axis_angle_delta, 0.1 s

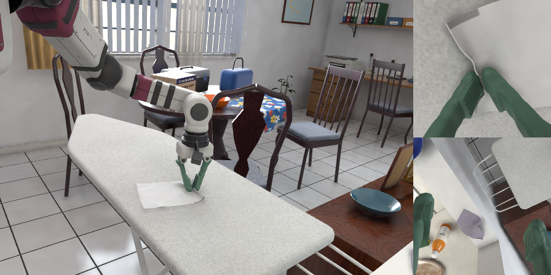R 476 90 1373, 0 0 -100, 0 100 0, 100. L 313 469 893, 0 0 -100, -89 -46 0, 2. Camera 417 -315 1310, -9 94 -33, 99 12 8

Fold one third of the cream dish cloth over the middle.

right position: 0.1 0.1 0.0
left position: 0.1 0.0 -0.1; rotation: -0.50 -0.63 0.60 0.1; gripper: 0.5
